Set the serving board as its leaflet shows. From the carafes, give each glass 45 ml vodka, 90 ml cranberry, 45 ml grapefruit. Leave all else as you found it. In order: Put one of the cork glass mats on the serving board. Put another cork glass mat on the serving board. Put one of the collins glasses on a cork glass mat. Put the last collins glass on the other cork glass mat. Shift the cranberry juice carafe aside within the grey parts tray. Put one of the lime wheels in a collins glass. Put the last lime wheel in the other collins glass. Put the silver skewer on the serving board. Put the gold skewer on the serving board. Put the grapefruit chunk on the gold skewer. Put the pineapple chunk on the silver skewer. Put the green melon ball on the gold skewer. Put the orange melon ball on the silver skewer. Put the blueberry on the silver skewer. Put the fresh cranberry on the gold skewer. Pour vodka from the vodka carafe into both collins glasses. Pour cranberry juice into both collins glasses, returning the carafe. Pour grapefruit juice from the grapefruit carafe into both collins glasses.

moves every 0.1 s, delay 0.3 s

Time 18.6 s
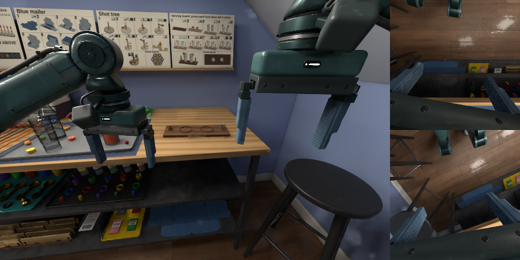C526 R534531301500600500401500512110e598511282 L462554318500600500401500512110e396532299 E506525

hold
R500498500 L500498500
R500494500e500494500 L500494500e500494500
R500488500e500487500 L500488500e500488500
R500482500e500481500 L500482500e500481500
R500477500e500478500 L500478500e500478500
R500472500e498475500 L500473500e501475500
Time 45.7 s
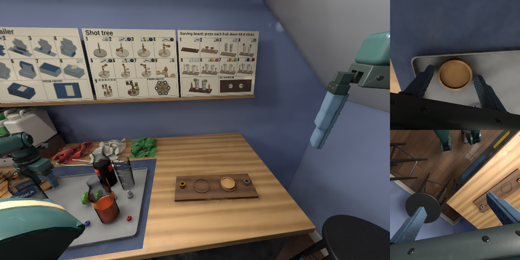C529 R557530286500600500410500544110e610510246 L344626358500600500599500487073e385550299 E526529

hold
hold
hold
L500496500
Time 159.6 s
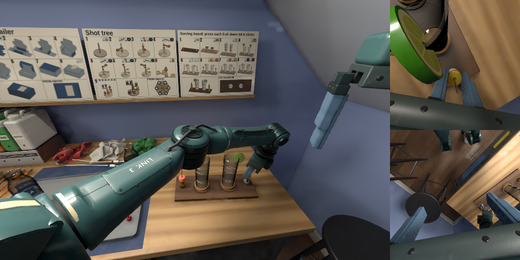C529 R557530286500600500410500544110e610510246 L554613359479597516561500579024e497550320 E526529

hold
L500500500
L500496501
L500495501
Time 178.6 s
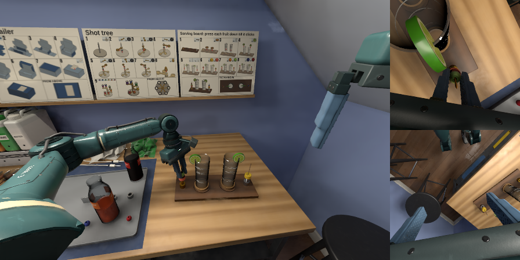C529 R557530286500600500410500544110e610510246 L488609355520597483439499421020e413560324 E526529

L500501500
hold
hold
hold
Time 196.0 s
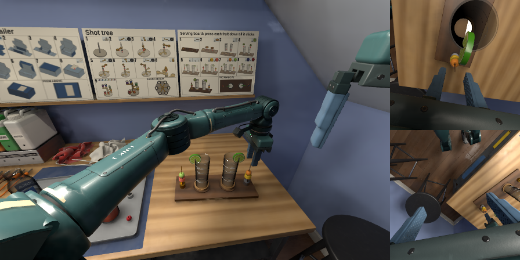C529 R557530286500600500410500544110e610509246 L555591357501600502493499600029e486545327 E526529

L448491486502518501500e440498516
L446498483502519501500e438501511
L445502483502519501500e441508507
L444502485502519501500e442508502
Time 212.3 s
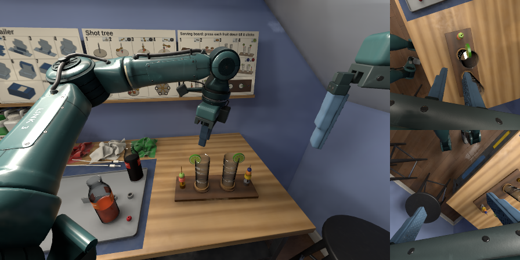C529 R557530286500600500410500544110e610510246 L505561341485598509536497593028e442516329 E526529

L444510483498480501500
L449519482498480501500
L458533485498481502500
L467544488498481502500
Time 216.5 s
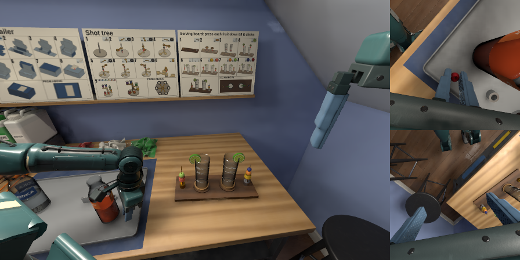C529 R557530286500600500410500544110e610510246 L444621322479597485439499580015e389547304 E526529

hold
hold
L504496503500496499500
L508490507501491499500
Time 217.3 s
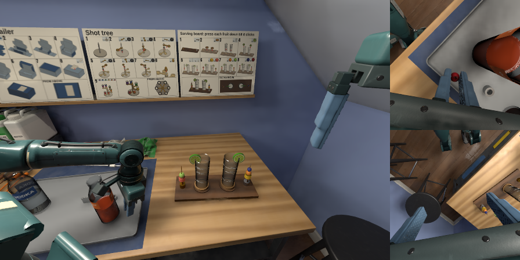C529 R557530286500600500410500544110e610510246 L447617324481597484433499574015e389546304 E526529

L518486513502481499500
L519485514502481498500
L519485514502481498500
L518485513501481499500
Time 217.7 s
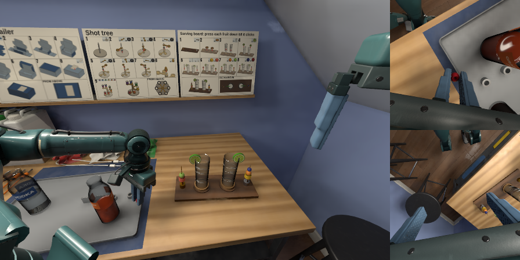C529 R557530286500600500410500544110e610510246 L454611329487598483416498554015e393543309 E526529

L518485513501481499500
L518485513500481499500
L518485513500481499500
L518485513500481499500
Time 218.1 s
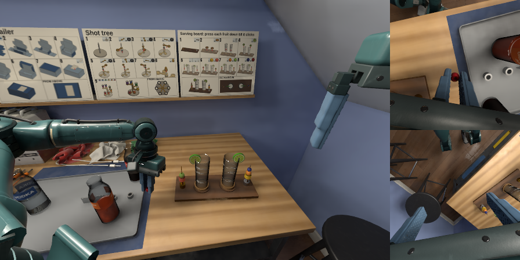C529 R557530286500600500410500544110e610510246 L462604335493598482404499528015e397541313 E526529

L518485513500481499500
L518485513499481499500e512489508
L519486513499481499500e512490508
L519487514499481499500
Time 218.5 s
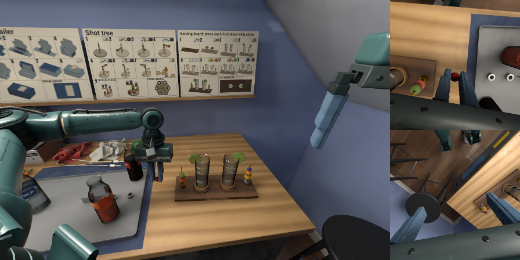C529 R557530286500600500410500544110e610510246 L469598340500598481400500501015e401539317 E526529

L519490514498481499500
L519493514498481499500
L520496514498482499500
L520499515498482500500
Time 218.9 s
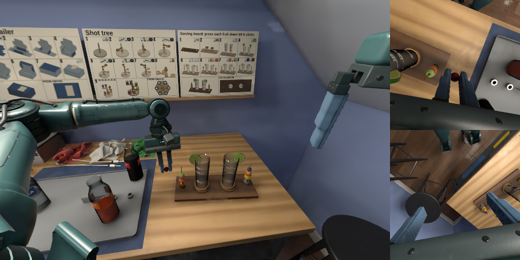C529 R557530286500600500410500544110e610510246 L477592346506598480404501473015e406535321 E526529

L518500513498484500500
L515500510498487499500
L510503506499491499500
L505507504
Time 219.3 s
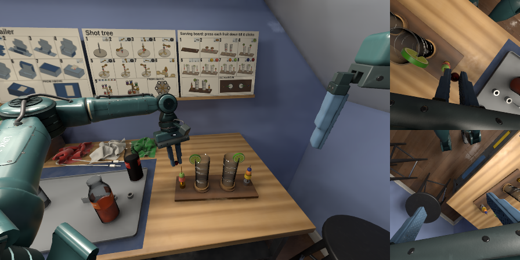C529 R557530286500600500410500544110e610510246 L485591352512597479414500449015e413534324 E526529

L502509502500498500500
L500507501
hold
L500501500
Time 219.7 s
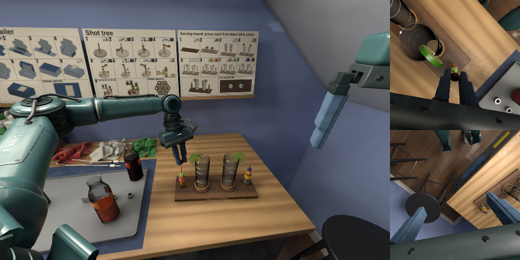C529 R557530286500600500410500544110e610510246 L489593354515597479420500440015e416535326 E526529

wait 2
L499500501
L498501501
L499506501
L500511501e502500501
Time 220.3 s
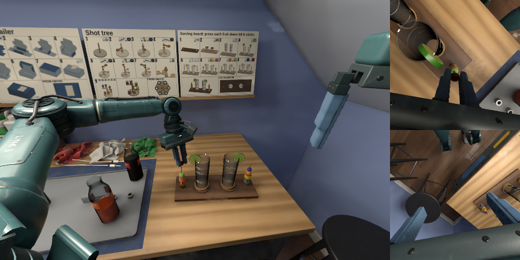C529 R557530286500600500410500544110e610510246 L489594354515597479420500439015e416535326 E526529

L500516500
L500518500
L499520500
L500518500
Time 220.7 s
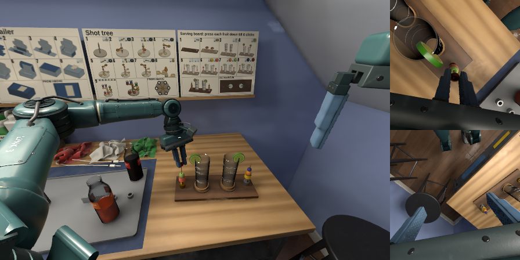C529 R557530286500600500410500544110e610510246 L488597355515597479420500440015e416536327 E526529

L500514499
L500508499
L499505500
hold
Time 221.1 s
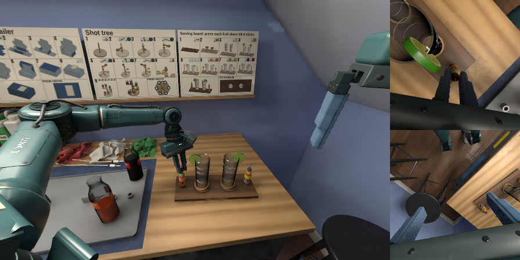C529 R557530286500600500410500544110e610510246 L488605355515597479420500440015e417538327 E526529

hold
L500500500
L500497500
L500496500
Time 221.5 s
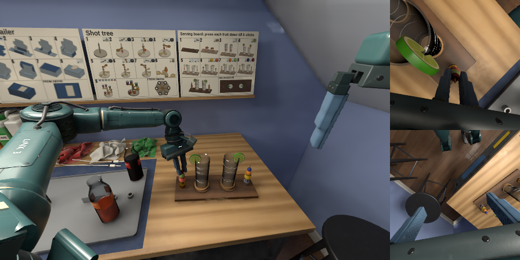C529 R557530286500600500410500544110e610510246 L488605355515597479420500440015e417539327 E526529

hold
hold
hold
hold
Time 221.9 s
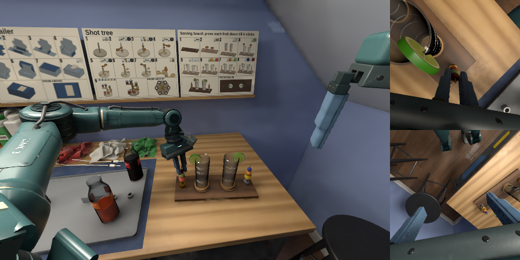C529 R557530286500600500410500544110e610510246 L488604354515597479420499440015e417538327 E526529

L500503500
L500506500
hold
L500503500500500500514
L500503500500500500513
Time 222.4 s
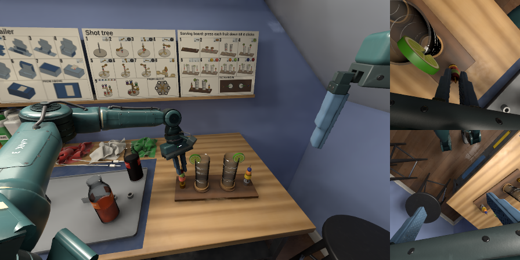C529 R557530286500600500410500544110e610510246 L488605354515597479420500439015e417538327 E526529

hold
hold
L500499500
hold
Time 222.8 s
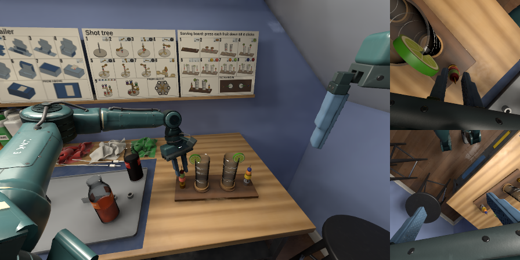C529 R557530286500600500410500544110e610510246 L488606354515597479420500439028e417539327 E526529

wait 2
L500486500500499500500
L499470501500498500500
L496455502501496499500e493483494
L491450502502495499540e489482491
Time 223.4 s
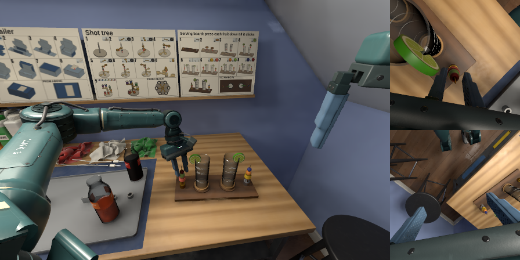C529 R557530286500600500410500544110e610510246 L488606354515597479420500440028e417539327 E526529

L477455503502491499540e477488484
L463465504502487498540e468496478
L452480505503485497538
L447492505503484497500
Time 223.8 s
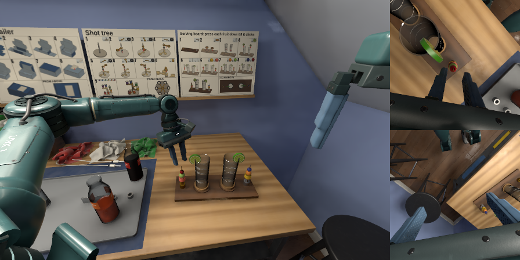C529 R557530286500600500410500544110e610510246 L486590355517597482424501436029e414533325 E526529

L444499505503484497500
L442499506503484496500
L442498507503484496500
L443498507502484496500
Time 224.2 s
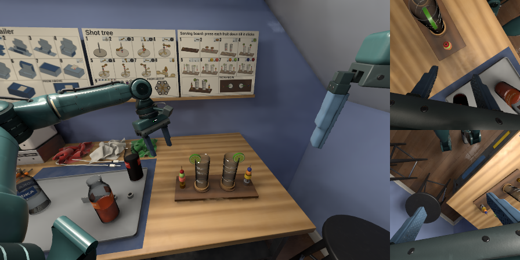C529 R557530286500600500410500544110e610510246 L468580357524597490439507421065e398535314 E526529

L444499508501484495500
L443500507501484495500
L443500504502484494500
L444501500502485494500
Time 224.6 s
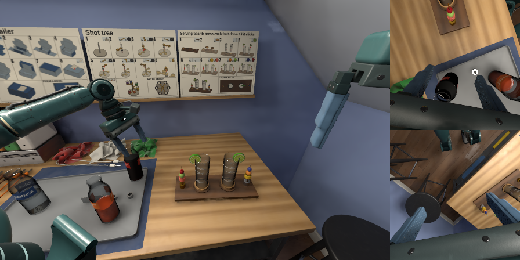C529 R557530286500600500410500544110e610510246 L444579360531595500459514410076e385543299 E526529

L446501493501485494500e490520470
L448500487500484493500e492523470
L449500480500484492500
L449499474500485492500
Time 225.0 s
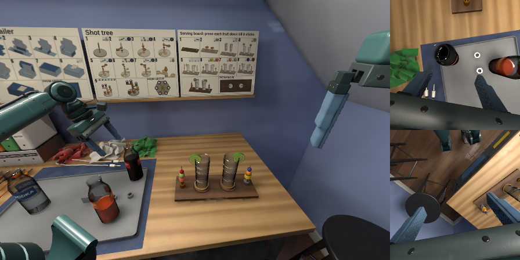C529 R557530286500600500410500544110e610510246 L421579362538592510482518403076e379550287 E526529

L450498473500486492500
L451498474499486492500
L451500474499486491500e499507473
L451500472499486491500e497496472
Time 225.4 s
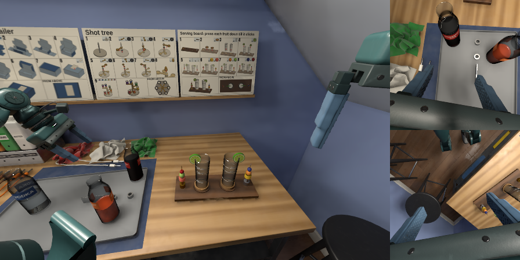C529 R557530286500600500410500544110e610510246 L399579354545587520506519402076e376559273 E526529

L450500471499486491500e496488474
L451499472498487490500e498487480
L451501473498487489500e499491489
L453506475498487489500e499490493
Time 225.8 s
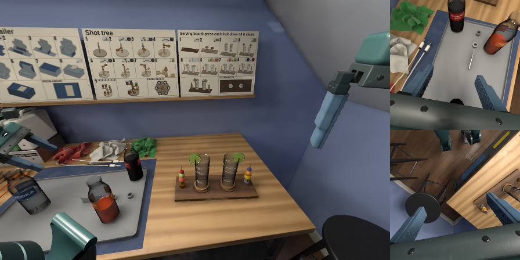C529 R557530286500600500410500544110e610510246 L378579343551581529528516405076e375562261 E526529

L460522479499488490500e500497495
L471538485499489492500
L485545492498492494500
L495542497498495495500
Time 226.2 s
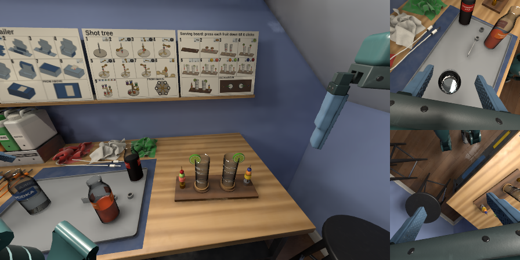C529 R557530286500600500410500544110e610510246 L358579331557573537548508412076e374557255 E526529

L499532500499497497500
L499522501500498499500
L500513501500499500500
L500509500500499500500
